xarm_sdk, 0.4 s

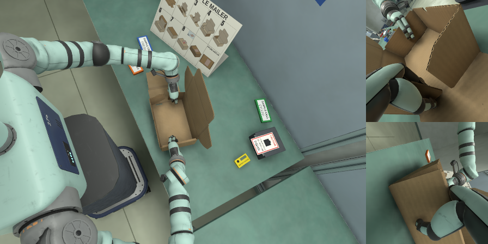R 406 -82 36, 45 19 -87, 8 96 25, 24, tips 14 30 101, 18 84 104, 5 48 99. L 491 136 20, 9 -2 -100, 19 98 0, 0, tips 8 -30 104, 17 -39 105, 4 -42 105. Base. Camera 231 -233 971, 25 24 -94, 89 -44 12
right.set_servo_cartesian([406.0, -81.6, 36.2, 164.0, 24.8, 168.4])
right.set_gripper_position(249)
right.move_thumb(14.3, 29.7, 101.5)
right.move_index(18.4, 84.1, 104.3)
right.move_middle(5.4, 47.8, 98.6)
left.set_servo_cartesian([490.6, 136.1, 19.7, 180.0, 5.0, 168.9])
left.set_gripper_position(0)
left.move_thumb(8.3, -30.1, 104.3)
left.move_index(17.1, -39.4, 104.6)
left.move_middle(4.1, -42.0, 104.5)
base.move(0.0, 0.0, 0.0)

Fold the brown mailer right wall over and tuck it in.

right.set_servo_cartesian([406.3, -81.4, 36.1, 163.9, 25.2, 168.3])
right.set_gripper_position(88)
right.move_thumb(15.1, 45.4, 98.5)
right.move_index(18.5, 83.6, 104.3)
right.move_middle(4.3, 37.8, 91.7)
left.set_servo_cartesian([490.5, 136.0, 19.0, 179.9, 5.0, 168.8])
left.move_thumb(11.0, -45.8, 98.6)
left.move_index(16.1, -30.7, 100.3)
left.move_middle(4.1, -38.8, 102.9)
base.move(0.1, -0.1, 0.0)
